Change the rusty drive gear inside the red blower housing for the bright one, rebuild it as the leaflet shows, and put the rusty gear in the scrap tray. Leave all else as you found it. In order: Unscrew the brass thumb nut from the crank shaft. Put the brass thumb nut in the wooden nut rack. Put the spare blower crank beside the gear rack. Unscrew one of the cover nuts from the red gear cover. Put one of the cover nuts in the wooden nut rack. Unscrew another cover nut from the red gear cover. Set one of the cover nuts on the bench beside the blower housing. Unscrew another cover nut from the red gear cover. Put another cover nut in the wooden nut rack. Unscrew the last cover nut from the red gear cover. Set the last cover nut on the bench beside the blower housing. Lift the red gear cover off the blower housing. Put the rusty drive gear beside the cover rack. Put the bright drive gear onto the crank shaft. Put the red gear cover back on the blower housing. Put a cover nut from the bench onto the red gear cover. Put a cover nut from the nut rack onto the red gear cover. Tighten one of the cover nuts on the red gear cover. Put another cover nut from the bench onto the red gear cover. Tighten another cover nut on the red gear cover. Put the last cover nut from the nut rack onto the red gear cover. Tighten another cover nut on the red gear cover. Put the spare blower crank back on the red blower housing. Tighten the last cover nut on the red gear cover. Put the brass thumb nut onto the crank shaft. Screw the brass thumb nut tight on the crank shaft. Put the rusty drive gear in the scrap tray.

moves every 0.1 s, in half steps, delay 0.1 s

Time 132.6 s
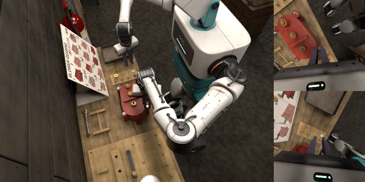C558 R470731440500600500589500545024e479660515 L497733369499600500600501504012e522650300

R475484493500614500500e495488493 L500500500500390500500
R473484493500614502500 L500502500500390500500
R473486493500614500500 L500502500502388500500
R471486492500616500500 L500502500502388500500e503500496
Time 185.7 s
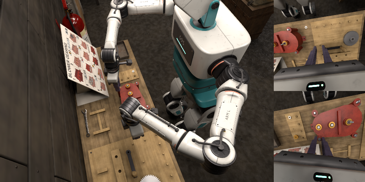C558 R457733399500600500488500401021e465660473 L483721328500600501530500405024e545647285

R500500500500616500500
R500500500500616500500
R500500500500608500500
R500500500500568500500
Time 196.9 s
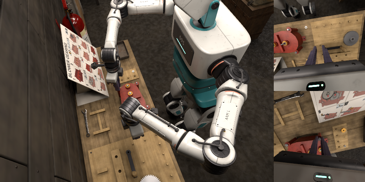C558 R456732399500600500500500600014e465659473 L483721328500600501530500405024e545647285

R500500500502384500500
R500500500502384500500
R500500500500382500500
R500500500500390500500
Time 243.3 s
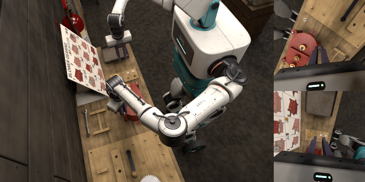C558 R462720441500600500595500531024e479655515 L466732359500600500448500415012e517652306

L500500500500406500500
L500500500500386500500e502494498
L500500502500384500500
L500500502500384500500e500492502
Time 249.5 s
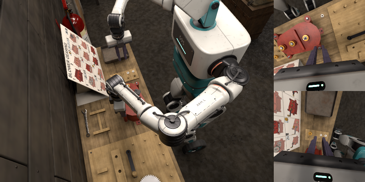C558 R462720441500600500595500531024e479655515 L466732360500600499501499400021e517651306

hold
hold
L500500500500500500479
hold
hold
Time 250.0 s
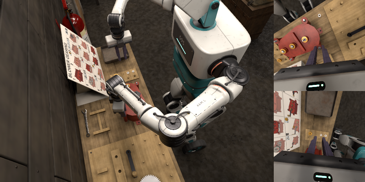C558 R462720441500600500595500531024e479655515 L466732360500600500497500400021e517652305

hold
hold
hold
L500500502500474500500
L500500502500428500500e497496504
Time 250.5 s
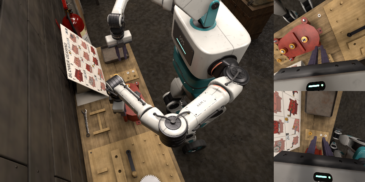C558 R462720441500600500595500531024e479655515 L466732359500600500497500400012e517652305

L500500502500398500500
L500500502500390500500e500492502
L500500502500388500500
L500500502500388500500e500492502
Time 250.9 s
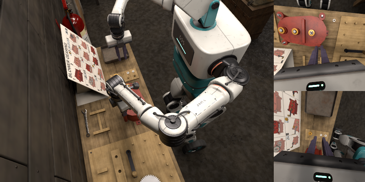C558 R462720441500600500595500531024e479655515 L466732359500600500559500420012e517651306

L500500502500388500500
L500500502500388500500e497490506
L500500502500386500500
L500500502500386500500
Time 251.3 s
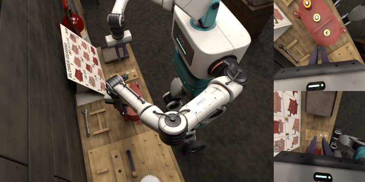C558 R462720441500600500595500531024e479655515 L466732359500600500600500492012e517649306

L500500502500388500500e500492502
L500500502500388500500
L500500502502388500500e499488504
L500500502502388500500
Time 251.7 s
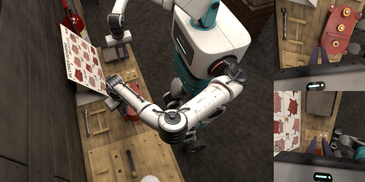C558 R462720441500600500595500531024e479655515 L466732359500600499571500570012e516647307

L500500502500388500500
L500500502500388500500
L500500502500386500500e499488504
L500500502500386500500
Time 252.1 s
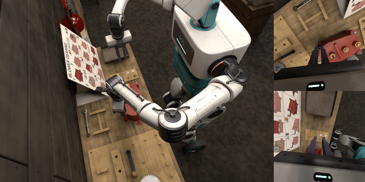C558 R462720441500600500595500531024e479655515 L466732359500600500495500600012e516646307

L500500502500388502500
L500500502500388502500e501486504
L500500502502388500500
L500500502502388500500e501484504
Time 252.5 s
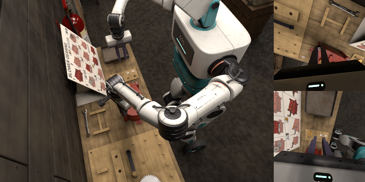C558 R462720441500600500595500531024e479655515 L466732359500600499421500561012e516643308

L500500502502412500500
L500500502500458500500
hold
hold
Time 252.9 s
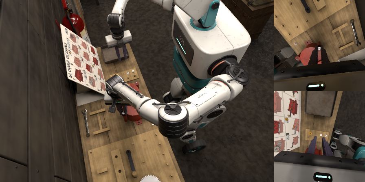C558 R462720441500600500595500531024e479655515 L466732359500600500400500505012e516641309

L500478498502506500500
L501462492502516500500
L508474469500548500500
L512500447500582500500
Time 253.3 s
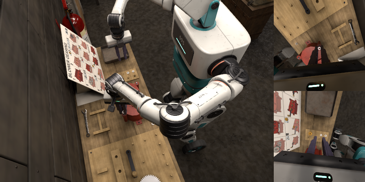C558 R462720441500600500595500531024e479655515 L466728359500600500400500510012e518639308

L514524437500598500500e530520461
L513542439498598500500e527524466
L511564453498576500500e515536476
L506584469498548500500e500544490
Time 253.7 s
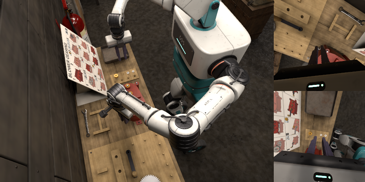C558 R462720441500600500595500531024e479655515 L469732347500600500428500570012e524643300

L503584486498524500500e492538500
L501572496
L498552500
L500538500
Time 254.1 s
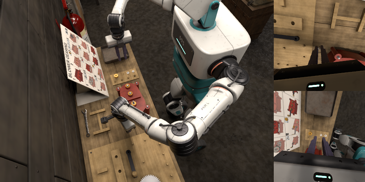C558 R462720441500600500595500531024e479656515 L470749343501600499446501584012e523652299

L500520500
hold
hold
R500500500500500500540 L500502500502500500515
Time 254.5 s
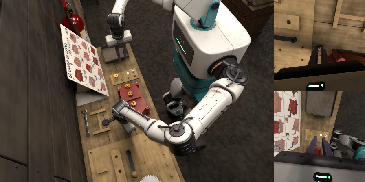C558 R462720441500600500595500531024e479655515 L470754343500600499446501584012e522655299

R500500500500500500540 L500502500502500500512
R500500500500502500540
R500500500500502500540
R500500500500500500540
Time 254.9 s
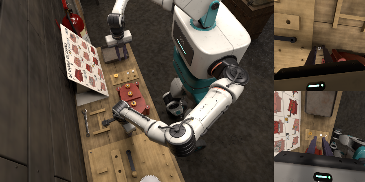C558 R462720441500600500595500530028e479655515 L470754343500600500446500584027e522655299

R500500500500500500540
R500500500500500500540
R500500500500500500540
R500500500500500500540
R500500500500500500540
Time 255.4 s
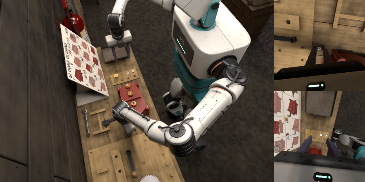C558 R462720441500600500595500530064e479655515 L470754343500600500446500584024e522655299

R500500500500500500540
R500500500500500500519
hold
hold
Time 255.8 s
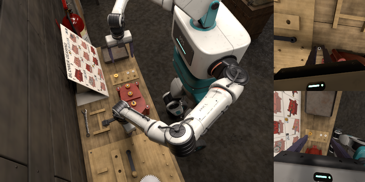C558 R462720441500600500595500530109e479655515 L470754343500600500446500584024e522655299

R503502486 L500486500
R507502463 L500464500500496500500
R514502436e468490445 L500440498500486500500
R521502412 L503418496500474500500
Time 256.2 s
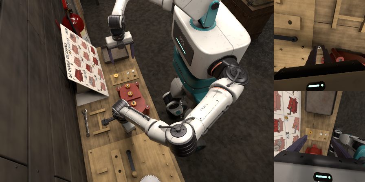C558 R463720438500600500595500530109e477655511 L470750343500600500445500584024e523653299

R523502397 L514410482500464500500
R525502391 L532416457500456498500
R525502389 L547428436500452498500e571464458
R525502391498500500500 L555442425500454500500e583470457
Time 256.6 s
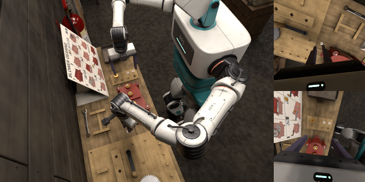C558 R468721416500600501595500530109e468654491 L473732338500600500425500567024e531644294

R524502393 L554454427500460498500
R524502393e499492396 L549462434500466498500
R522510404498502500500 L539472446498472498500
R516520424 L530480459498478498500
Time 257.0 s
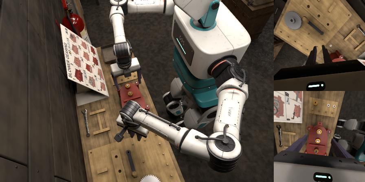C558 R473722392500600501595499530109e466654467 L484721322499600500409499540024e549641285

R509530453 L519486475498486498500
R504536480 L506494489
R501530496
hold
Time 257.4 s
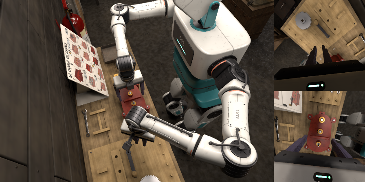C558 R476727381501600501596499529109e467657455 L489718316500600500405500530024e555641282

hold
hold
R500510500 Le500490498
R500520500500498500500
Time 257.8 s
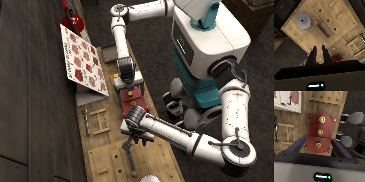C558 R476729381500600500596500529109e467658456 L488718316500600500405500530024e555641283

R500524502
R500522500
R500512500
hold
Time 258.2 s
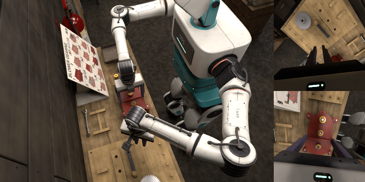C558 R476734381501600500595499530109e467659455 L488718316500600499405500530024e554640282

hold
hold
R500500500500500500460
R500500500500500500460
R500500500500500500460
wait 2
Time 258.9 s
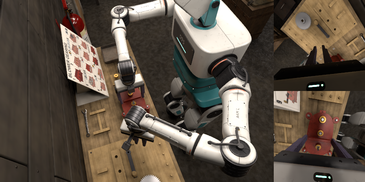C558 R476734381500600500595500530109e467659456 L488718316500600500405500530024e554640282

R500500500500500500460
R500500500500500500490
R500500500500500500490
R500500500500500500490
hold
R500496500
R500490500
R500484500
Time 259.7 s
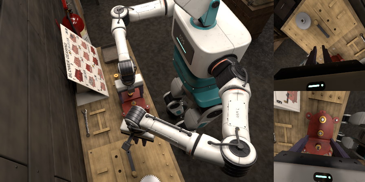C558 R476734381500600500595500530096e467659456 L488718316500600500405500530024e554640282

R500474500
R498466498
R500460498
R500448498 L502500500
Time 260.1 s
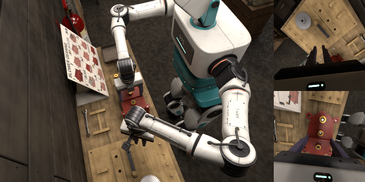C558 R476730381501600500595499530096e467658456 L488718316500600500405500530024e554640283

R500444500
R499442508
R498440524
R491448547
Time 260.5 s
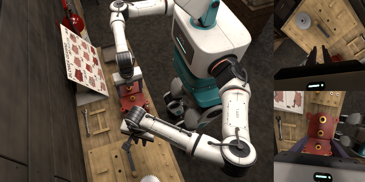C558 R476720382501600500595500530096e467653457 L488718316500600500405500530024e555640282

R486470573
R483488590
R482492594
R483492592
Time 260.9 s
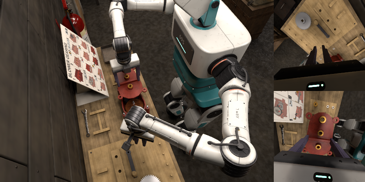C558 R472715399500600499595500530096e466650472 L488718316500600500405500530024e555640282

R483494590
R483494592
R483492592
R483492592e531496583
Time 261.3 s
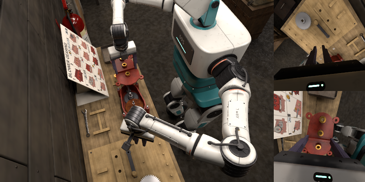C558 R468715419500600499595500530096e469652492 L488718316500600500405500530024e555640282

R483492592e537500584
R483492588e542500581
R484492585e542504569
R487492571e538500556
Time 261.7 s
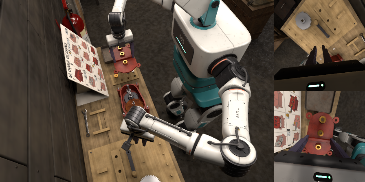C558 R465715439501600499595500530096e477652511 L488718316500600500405500530024e555640282

R490492555
R496492534
R497492514
hold
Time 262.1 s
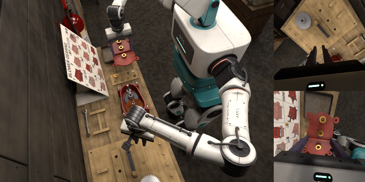C558 R463715449501600499595500530096e484653521 L488718316500600500405500530024e555640282

hold
hold
L498500524500500500520
L492500551
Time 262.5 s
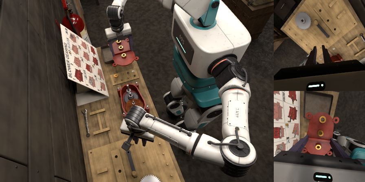C558 R463716449501600500595500530096e484653521 L488718317500600499405500530024e555640282

L488498577
L484498595e437482531
L482500605502500502500e431476540
L482500607e430478546
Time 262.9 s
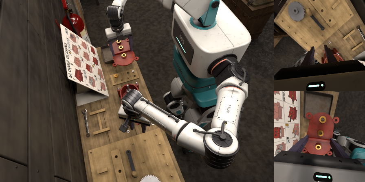C558 R463715449501600500595500530096e484653521 L485718335500600499405501530044e544637287

L482498607e429484552
L482498608502502500500e428486560
L484500609e429492566
L483508603e434496569
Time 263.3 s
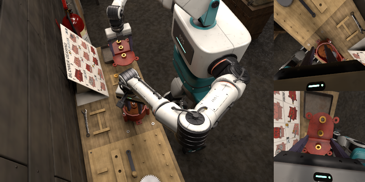C558 R463716449501600500595500530096e484653521 L481718359500600499405500531044e528633299

L488540575
L494570544
L497578518
L499570504
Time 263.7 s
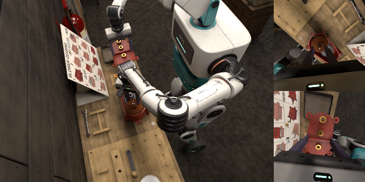C558 R463716449501600500595500530096e484653521 L479728373500600500405500531044e516636311

L500554500
L500538498e493514505
L500520498
hold
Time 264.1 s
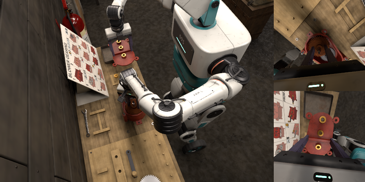C558 R462715449501600500595500530096e484653521 L479739373500600500405500531044e513642313

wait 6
L500498500500500500460
L500498500500500500460
L502498500500500500460
hold
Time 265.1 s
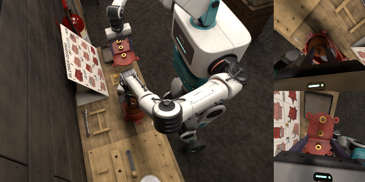C558 R463716449501600500595500530096e484653521 L478739373500600500405500531044e513642313

L502500498500500500460
L500500498500500500490
L500500500500500500490
L500500500500500500490
L500492498
